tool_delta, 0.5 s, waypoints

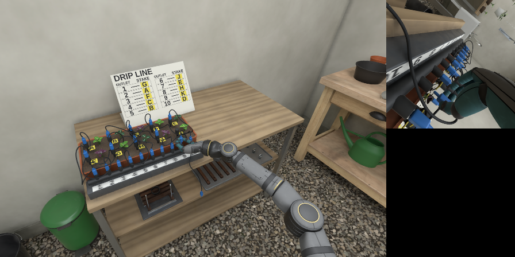R -48 594 656, -51 11 85, -86 1 -51, 8, tips 14 29 104, 18 49 105, 4 50 105. Base. Camera 1544, 0 63 78, 100 0 0

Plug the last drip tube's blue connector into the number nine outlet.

R504499500500500500492t501514495i498491496m500495498
